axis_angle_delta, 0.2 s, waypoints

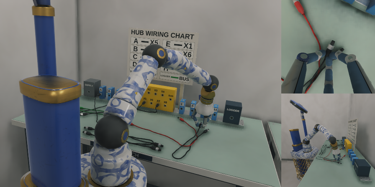R 624 -124 36, 22 12 -97, 9 -99 -10, 7, tips 0 -16 147, 7 8 144, -5 6 143. Base. Camera -480 -447 545, 80 51 -31, 55 -83 6

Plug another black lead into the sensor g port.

position: 0.0 0.0 2.4; rotation: -0.73 0.59 0.35 0.1; gripper: 0.0; thumb: 0.0 1.1 -0.6; index: -0.8 -0.8 -0.5; middle: 0.5 -0.6 -0.4
base: 0.0 0.0 0.0
